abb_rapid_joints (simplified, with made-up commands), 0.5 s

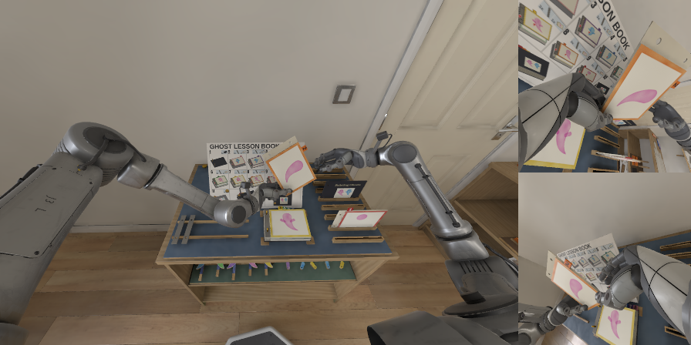R joints 9 51 13 115 96 -70 57, 562 -333 1064, -10 93 -36, 96 -1 -28, 24, tips 15 31 134, 25 71 135, 7 70 135, -12 71 131. L joints 91 23 -124 99 -41 -45 -106, 539 -209 993, -7 -100 -7, -91 3 41, 0, tips 17 -41 134, 26 -58 135, 7 -58 135, -11 -47 60. Torso joints 757. Base. Head -12 41. Camera 138 -19 1463, 73 -15 -67, -20 -98 0
T_ROB_R: MoveAbsJ [9.1,51.4,12.6,115.3,95.6,-70.4,57.1], v10, fine, tool0;
T_ROB_R: g_MoveTo 23.9;
T_ROB_R: Set_thumb [15.3,30.5,133.7];
T_ROB_R: Set_index [24.6,71.0,135.3];
T_ROB_R: Set_middle [7.0,70.3,135.0];
T_ROB_R: Set_ring [-11.7,71.5,131.3];
T_ROB_L: MoveAbsJ [90.9,23.1,-123.5,99.4,-41.2,-44.6,-106.5], v10, fine, tool0;
T_ROB_L: g_MoveTo 0.0;
T_ROB_L: Set_thumb [17.1,-41.5,133.8];
T_ROB_L: Set_index [26.2,-57.7,135.2];
T_ROB_L: Set_middle [6.6,-57.6,134.7];
T_ROB_L: Set_ring [-10.8,-46.8,60.4];
Set_torso [756.8];
Set_base [0.0,0.0,0.0];
Set_head [-11.8,41.5];

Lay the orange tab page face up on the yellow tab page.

T_ROB_R: MoveAbsJ [5.8,58.0,16.9,116.2,95.6,-74.3,53.1], v150, fine, tool0;
T_ROB_R: g_MoveTo 23.2;
T_ROB_R: Set_thumb [15.3,30.6,133.7];
T_ROB_R: Set_index [25.3,71.3,134.6];
T_ROB_R: Set_middle [6.0,69.8,135.0];
T_ROB_R: Set_ring [-11.7,69.0,131.3];
T_ROB_L: MoveAbsJ [86.8,21.0,-120.5,104.1,-31.7,-51.0,-104.3], v50, fine, tool0;
T_ROB_L: g_MoveTo 0.1;
T_ROB_L: Set_thumb [17.1,-57.5,127.8];
T_ROB_L: Set_index [23.5,-48.7,131.6];
T_ROB_L: Set_middle [6.3,-49.9,130.5];
T_ROB_L: Set_ring [-10.8,-46.9,60.4];
